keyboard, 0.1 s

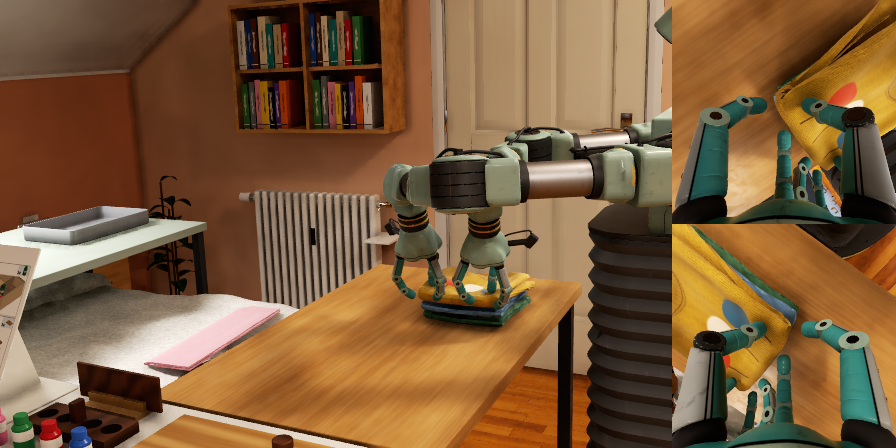R 275 487 1531, 7 95 30, -47 30 -83, 46, tips 0 -31 146, 27 15 146, -27 15 146. L 163 486 1592, 16 96 24, 46 -29 84, 46, tips 0 31 146, 27 -15 147, -27 -15 147. Base. Camera 558, -1 21 98, 100 5 0

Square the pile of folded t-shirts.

R> a1 r3 x1 L> a1 r3 x1
